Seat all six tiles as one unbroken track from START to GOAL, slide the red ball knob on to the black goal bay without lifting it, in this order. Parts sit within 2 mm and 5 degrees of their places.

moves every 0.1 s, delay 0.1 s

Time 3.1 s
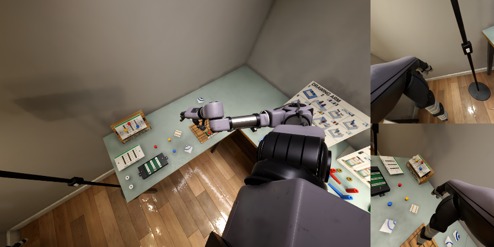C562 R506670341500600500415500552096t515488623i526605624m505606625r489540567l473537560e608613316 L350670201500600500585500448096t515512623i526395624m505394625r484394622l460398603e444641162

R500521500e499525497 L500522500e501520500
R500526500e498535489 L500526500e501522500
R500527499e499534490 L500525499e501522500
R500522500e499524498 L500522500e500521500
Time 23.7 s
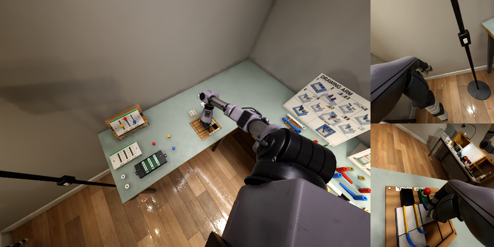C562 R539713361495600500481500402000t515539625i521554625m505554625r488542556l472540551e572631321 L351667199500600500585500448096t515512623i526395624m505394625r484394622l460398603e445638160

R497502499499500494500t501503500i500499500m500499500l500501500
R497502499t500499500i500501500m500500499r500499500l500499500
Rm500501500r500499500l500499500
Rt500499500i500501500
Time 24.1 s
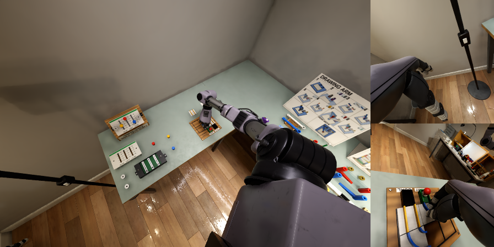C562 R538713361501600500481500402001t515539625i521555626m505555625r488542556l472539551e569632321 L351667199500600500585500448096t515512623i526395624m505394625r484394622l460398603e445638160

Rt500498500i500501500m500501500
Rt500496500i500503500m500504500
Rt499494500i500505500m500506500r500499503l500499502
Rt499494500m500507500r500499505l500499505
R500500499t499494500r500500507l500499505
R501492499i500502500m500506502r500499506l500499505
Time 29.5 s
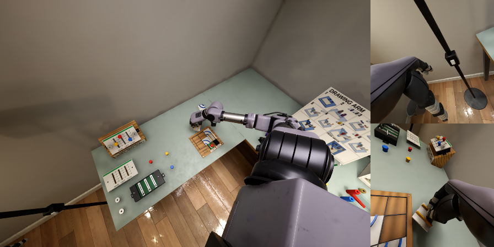C562 R517703355499600500400499508000t515539624i521554625m505551625r489540560l473537555e601622313 L351666200500600500586500448096t515512623i526395624m505394625r484394622l460398603e446637162

R517506486500536503500r500501497l500501498
R517508486499537503500
R516508487499536503500
R513507489500529502500r500501499l500501499
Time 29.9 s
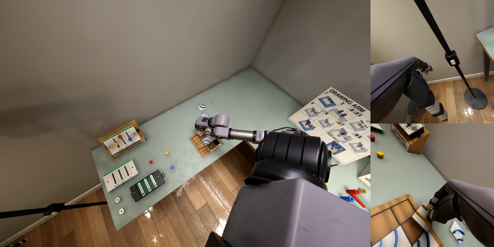C562 R525705348494600500421495562000t515539624i521554625m505551625r488541557l473538553e610626293 L351666200500600500586500448096t515512623i526395624m505394625r484394622l460398603e446637162

R511506492500522501500
R506503497500512500500
Rr500501499l500501499
hold
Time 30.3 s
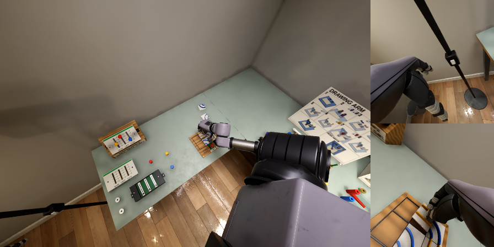C562 R528706346493600501436495577000t515539624i521554625m505551625r488542556l472539552e610629286 L351666200500600500586500448096t515512623i526395624m505394625r484394622l460398603e446637162

hold
R501501500
hold
R501501500500497501500
R502502500500493502500
R502504500500492502500
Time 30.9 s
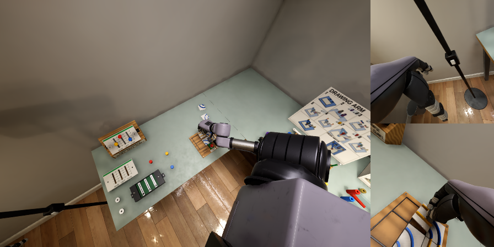C562 R528707346492600501434494575000t515539624i521554625m505551625r488543556l472540551e611628286 L351666200500600500586500448096t515512623i526395624m505394625r484394622l460398603e446637162

R500508500
R498510500
R499510500
R502507499
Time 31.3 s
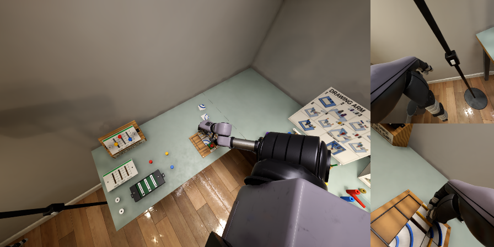C562 R528710346491600501430493571000t515539624i521554625m505551625r488543556l472540551e610629286 L351666200500600500586500448096t515512623i526395624m505394625r484394622l460398603e446637162

R506503499
R506503499500500497500
R502504500499500494500
R498503500498500493500t500504499i500498499m500497499
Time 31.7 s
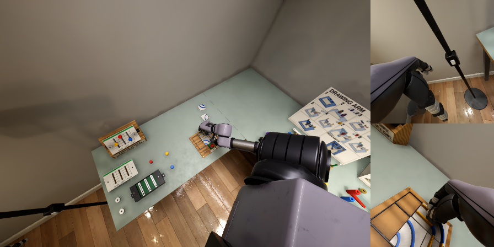C562 R529712346492600501430494571000t516540624i521555626m505552626r488543556l472540551e609630285 L351666200500600500586500448096t515512623i526395624m505394625r484394622l460398603e446637162

R498501500t500499500i500499500m500499500
Ri500501500m500501500
R499501500t500499500
Rt500499500i500501500m500502500
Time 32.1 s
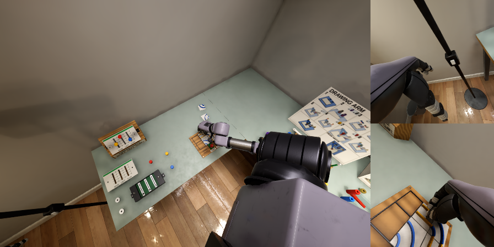C562 R528712346498600499429499571001t515538625i521555625m505552625r488543556l472540551e607631286 L351666200500600500586500448096t515512623i526395624m505394625r484394622l460398603e446637162

Ri500502500m500502500
Rt500495500i500505500m500505500r500500501
Rt500494500i500504500m500507500r500498505l500499504
Rt500494500r500499505
Rt500495500r500499505l500499504
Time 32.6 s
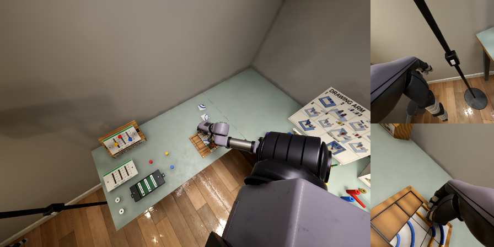C562 R528712346498600499429499571009t515534624i522560625m505558625r488541558l472539553e607631286 L351666200500600500586500448096t515512623i526395624m505394625r484394622l460398603e446637162

R500495498r500499505l500499504
R500486497t499497500r500499505l500499504
R502480506501497500500t499500500
R506478521501491500500t500503500r500500502
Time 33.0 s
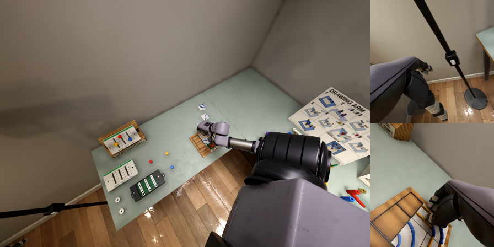C562 R528708345498600499429499571014t515531624i522560625m505560625r489540565l473538558e610628289 L351666200500600500586500448096t515512623i526395624m505394625r484394622l460398603e446637162

R509483537500485500500l500500501
R510491549500481499500
R510498551500480499500
R509501545501482499500
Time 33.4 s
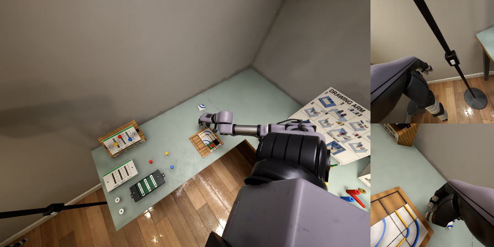C562 R532703359499600499417500556011t515534624i522560626m505560625r489540566l473538559e612616306 L351666200500600500586500448096t515512623i526395624m505394625r484394622l460398603e446637162

R510504541501483499500
R510507536500485499500
R508508533500486500500
R504507522500490500500
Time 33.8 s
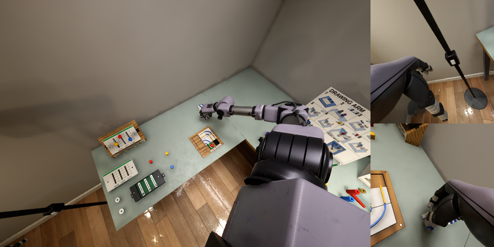C562 R536705378500600500405500532011t515534624i522560626m505560625r489540566l473538559e602611322 L351666200500600500586500448096t515512623i526395624m505394625r484394622l460398603e446637162

hold
R500502501
R501500500
hold
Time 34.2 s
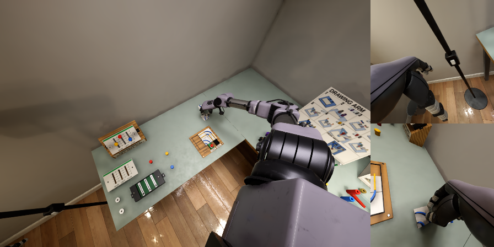C562 R537707382500600500403500526011t515534624i522560626m505560625r489540566l473538559e599613323 L351666200500600500586500448096t515512623i526395624m505394625r484394622l460398603e446637162

hold
R501509500500499500500
R501517500500498500500
R501518499
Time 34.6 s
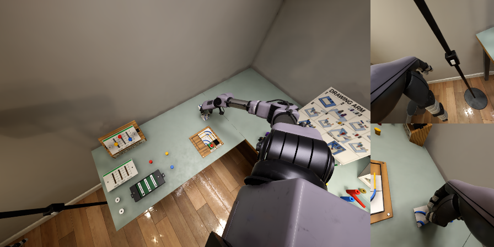C562 R538709383500600500403500525011t515534624i522560626m505560625r489540566l473538559e597617322 L351666200500600500586500448096t515512623i526395624m505394625r484394622l460398603e446637162

R501514500i500498500m500498500
R501507500t500504500i499494500m500495500
Rm500495500
Ri499494500m500495500
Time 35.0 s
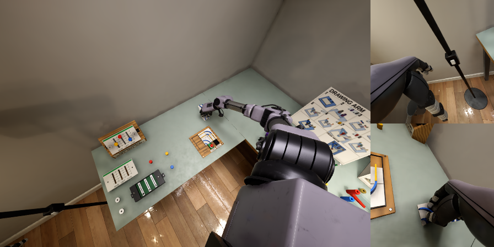C562 R537713383500600500403500524008t515534624i521558626m505558625r489540566l473538559e595620321 L351666200500600500586500448096t515512623i526395624m505394625r484394622l460398603e446637162

R500501500t500504501i500495500m500495500
Rt500504500
Rt500502499i500497499m500499499
Rt500506497i500496498m500498498r500500498l500500498
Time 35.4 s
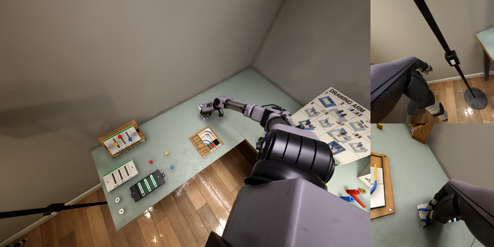C562 R538713383500600500403500524000t515538625i521553626m505552626r489540566l473538559e595620321 L351666200500600500586500448096t515512623i526395624m505394625r484394622l460398603e446637162

Rt501507497i500495498m500497498r500500497
Rt501509497i500495498m500496498l500500497
R500499499i500494498r500500497
R501494500r500500497l500500498
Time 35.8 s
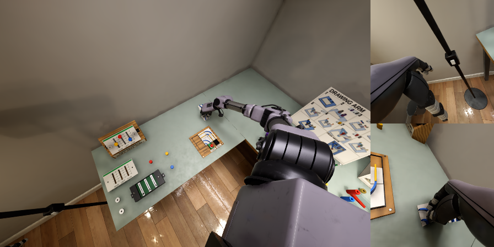C562 R537713383500600500403500524000t515538624i521552626m505552625r489540563l473538557e595620321 L351666200500600500586500448096t515512623i526395624m505394625r484394622l460398603e446637162

R500488498m500497499l500500498
R495480488r500500497l500500498
R489477474500499501500
R484481460500499502500r500501497l500501498
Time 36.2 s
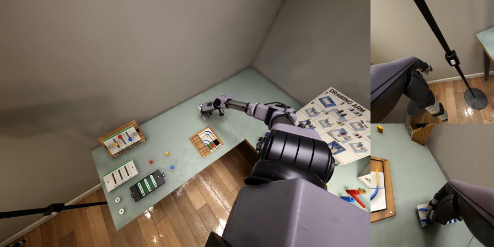C562 R537709381500600500403500524000t515538624i521551626m505551625r489540560l473538555e599615322 L351666200500600500586500448096t515512623i526395624m505394625r484394622l460398603e446637162

R480487450500499503500
R478493444500499503500
R478498446500499503500r500501499l500501498
R477503446500499503500
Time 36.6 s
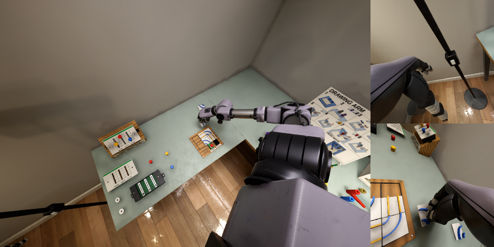C562 R529703362498600501403498522000t515538624i521551626m505551625r488541557l473539553e609610317 L351666200500600500586500448096t515512623i526395624m505394625r484394622l460398603e446637162

R478507447500499503500
R482509456501499502500r500501499l500501499
R487509469
R493506484500499501500
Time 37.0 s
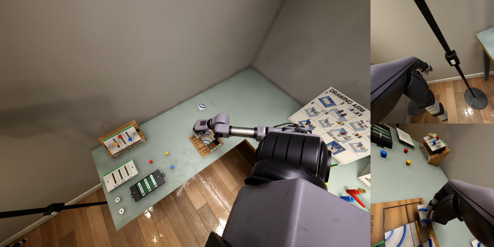C562 R520705340494600502402494521000t515538624i521551626m505551625r488542556l472540551e610624298 L351666200500600500586500448096t515512623i526395624m505394625r484394622l460398603e446637162

hold
hold
hold
hold
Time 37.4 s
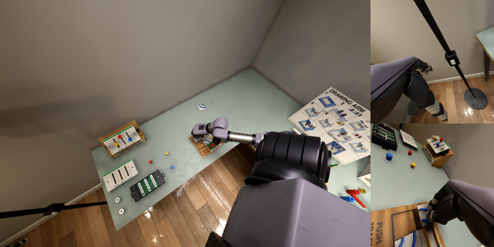C562 R518706336493600502402493520000t515538624i521551626m505551625r488543556l472540551e609627293 L351666200500600500586500448096t515512623i526395624m505394625r484394622l460398603e446637162

hold
R500507501499501501500
R499513502499501502500
R499513501
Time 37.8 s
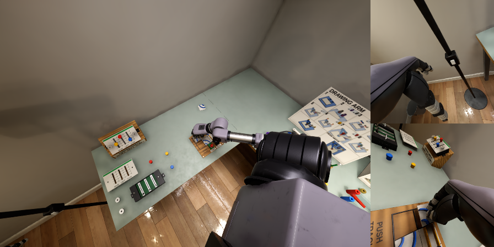C562 R519707336493600501402493521000t515538624i521551626m505551625r488543556l472540551e608628293 L351666200500600500586500448096t515512623i526395624m505394625r484394622l460398603e446637162

R500510500500501501500
R504506499
R505503498500500500500
R502503499499499496500
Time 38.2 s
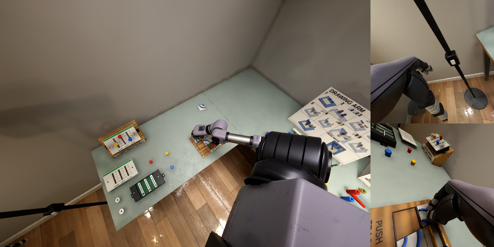C562 R519712336491600501403491522000t515539624i521552626m505551625r488543556l472540551e607630291 L351666200500600500586500448096t515512623i526395624m505394625r484394622l460398603e446637162

R498504500498500493500t501506499i500496499m500498499
R497502501499500494500t500501499i500498499m500499499
Rt500499500i500500499
R499502500t500499500i500501500m500501500
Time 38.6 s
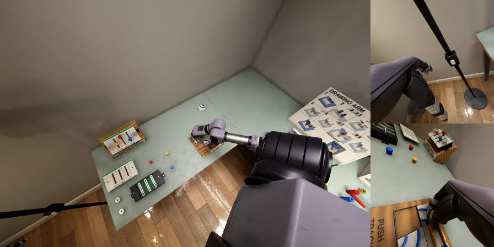C562 R519712336498600499402498522000t515539624i521552626m505552625r488543556l472540551e605631291 L351666200500600500586500448096t515512623i526395624m505394625r484394622l460398603e446637162

Rt500499500
Ri500502500m500502500
Rt500496500i500504500m500504500
Rt500495500i501506500m500504500
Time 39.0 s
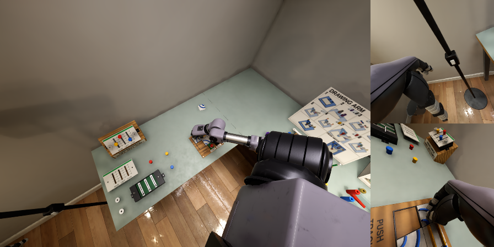C562 R518712337498600500402498521001t515537624i521553625m505553625r488543556l472540551e604632291 L351666200500600500586500448096t515512623i526395624m505394625r484394622l460398603e446637162

Rt500494500i501506500
R500500499i501506500
R501492498t499495501m500501500
R502483500500502500500i500502501
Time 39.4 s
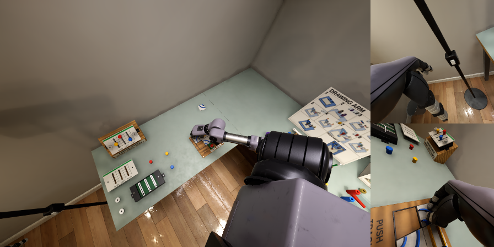C562 R518712337498600500402498521009t515533623i521558625m505557625r488543556l472540551e604632291 L351666200500600500586500448096t515512623i526395624m505394625r484394622l460398603e446637162

R503477511500509500500t500500501m500503500r500499504l500499503
R504477522500518500500t500503500r500499505l501497505
R506486533499526500500t500504500r500499505l501498506
R507496541500532500500t500503500i500500499r500499505l500499505
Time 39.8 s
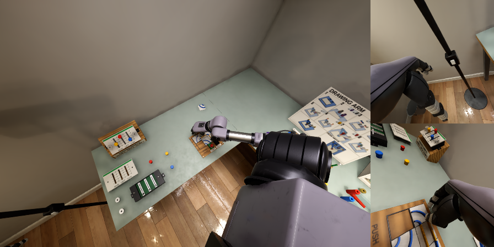C562 R520704341498600500406499534013t515531624i522560626m505559625r488542559l473539553e609627295 L351666200500600500586500448096t515512623i526395624m505394625r484394622l460398603e446637162

R508501546500535499500r500499505l500500504
R508501547500537499500r500499504
R508500547501537499500
R509500546501536499500
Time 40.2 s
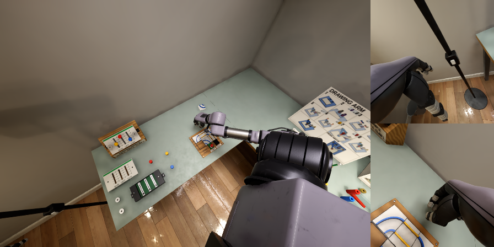C562 R523703361499600499437500578011t515534624i522560625m505560625r489541565l473538559e602630299 L351666200500600500586500448096t515512623i526395624m505394625r484394622l460398603e446637162

R510501547501537499500
R510500548501537499500
R509500547501536499500
R509501547500536499500
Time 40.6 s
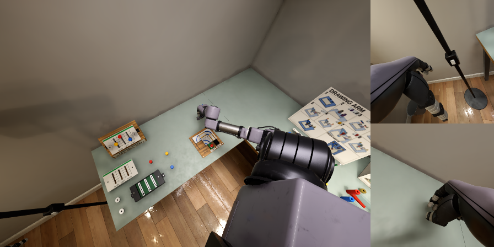C562 R527703378499600499479500598011t515534624i522560625m505560625r489540565l473538559e594634302 L351666200500600500586500448096t515512623i526395624m505394625r484394622l460398603e446637162

R509505548500537499500
R508508545501535499500
R505510536501529499500
R504510526500522499500
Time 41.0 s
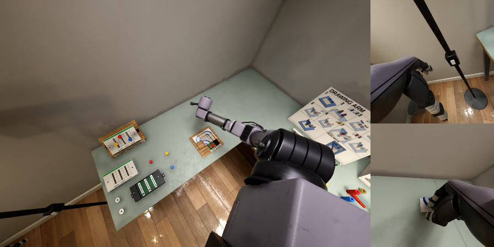C562 R532705400499600500535500594011t515534624i522560625m505560625r489540565l473538559e568638312 L351666200500600500586500448096t515512623i526395624m505394625r484394622l460398603e446637162

R502506513500511499500
R501502504500504499500
R500501499
hold
